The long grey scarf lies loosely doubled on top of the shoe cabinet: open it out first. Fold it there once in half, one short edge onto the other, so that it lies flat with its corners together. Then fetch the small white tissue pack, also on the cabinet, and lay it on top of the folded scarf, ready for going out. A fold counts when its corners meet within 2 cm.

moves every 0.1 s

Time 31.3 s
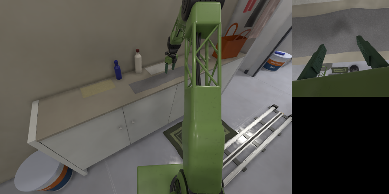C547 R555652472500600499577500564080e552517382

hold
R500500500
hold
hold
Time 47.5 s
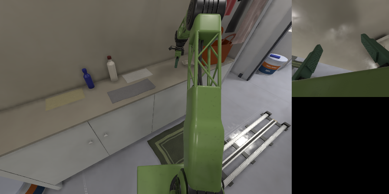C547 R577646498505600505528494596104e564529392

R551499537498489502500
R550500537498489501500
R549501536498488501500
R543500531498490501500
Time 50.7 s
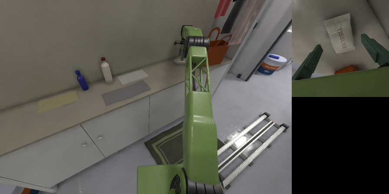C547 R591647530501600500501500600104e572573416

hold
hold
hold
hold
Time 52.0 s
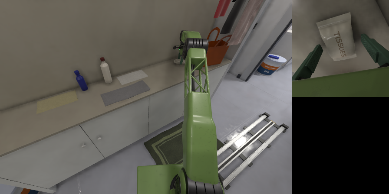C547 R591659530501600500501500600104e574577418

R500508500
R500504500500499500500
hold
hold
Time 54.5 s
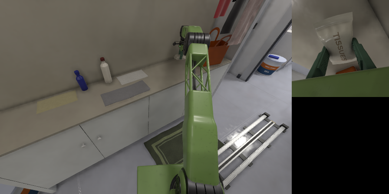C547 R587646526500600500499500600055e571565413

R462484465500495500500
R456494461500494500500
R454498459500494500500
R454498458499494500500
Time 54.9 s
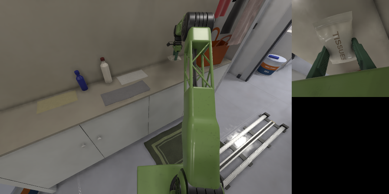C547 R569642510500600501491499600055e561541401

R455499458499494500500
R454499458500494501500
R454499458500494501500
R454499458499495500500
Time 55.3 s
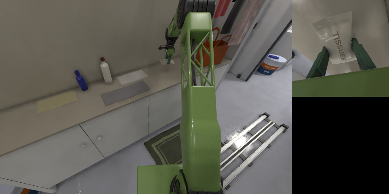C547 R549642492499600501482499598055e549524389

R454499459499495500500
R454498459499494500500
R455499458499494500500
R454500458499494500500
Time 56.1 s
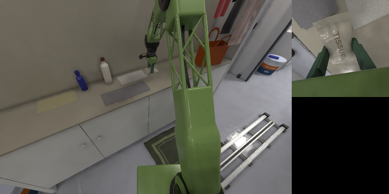C547 R509642455500600500465499594055e527505367

R454499458499495500500
R455499458500494500500
R454500458500494500500
R455500459499494501500
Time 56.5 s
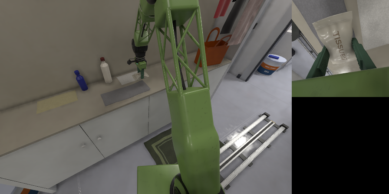C547 R489642436500600501457499590055e516499357

R458507462499494501500
R462516465500494500500
R472525475
R483531485
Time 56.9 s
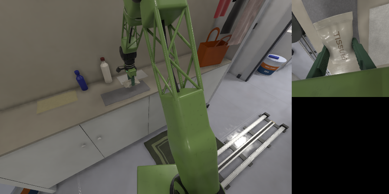C546 R473648422500600501450499587055e506498352

R493531493
R497525497
R500516500
R500511501
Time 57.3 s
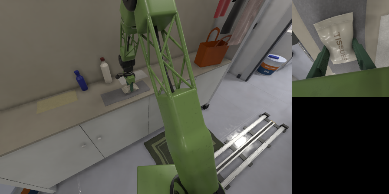C547 R471659420500600500450500587055e501504357

R500504500
hold
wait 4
R501500501
hold
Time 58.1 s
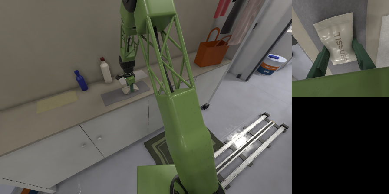C547 R471660420500600500450500587055e501504358

hold
hold
R500500500500500500537
hold
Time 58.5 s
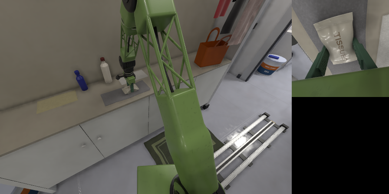C547 R471660420500600500450500587062e501504358

hold
hold
hold
hold
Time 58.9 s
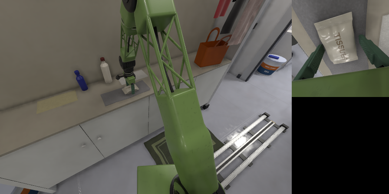C547 R471660420500600500450500587092e501504358

R500497500
R500489500
R500479500
R500470499
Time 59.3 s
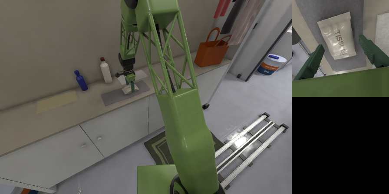C547 R471654420500600500450499587092e502502355

R503463494
R508457486
R513457478
R515464474
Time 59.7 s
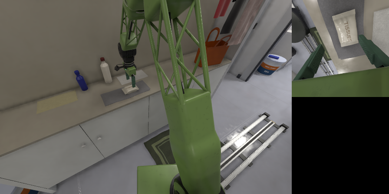C547 R475636413499600501450499587092e509491342

R515472474
R513479478
R508486486
R504494494
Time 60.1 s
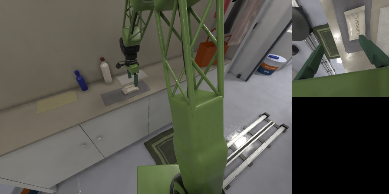C547 R480628405499600501450499587092e515484331

hold
R500500500
hold
hold
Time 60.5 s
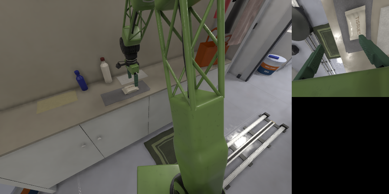C547 R480628405500600500450500587092e515483330

hold
hold
hold
hold
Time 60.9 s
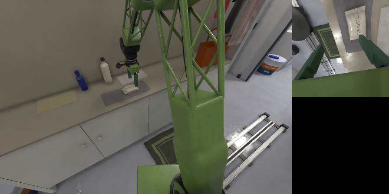C547 R480628405500600500450500587092e515483330

done
